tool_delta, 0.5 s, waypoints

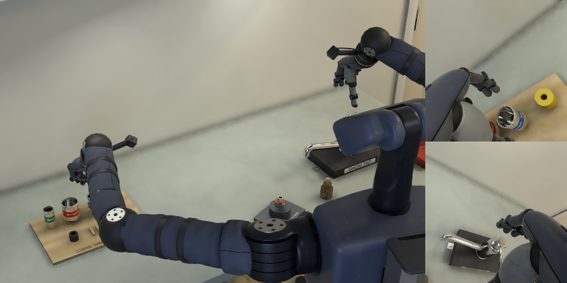R 353 930 1680, 0 100 0, -23 0 97, 96, tips 15 -12 123, 21 106 124, 4 106 125, -13 107 122, -28 104 102. L -335 1148 1547, 0 100 0, 54 0 -84, 73, tips 15 -4 125, 23 -90 126, 6 -93 125, -9 -40 66, -21 -39 59. Camera 2101, 0 54 84, 100 1 0

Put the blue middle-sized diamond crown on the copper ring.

R500500500t500500500 L500500534500500500482t500491499i500509500m500510500r500500499l500500500
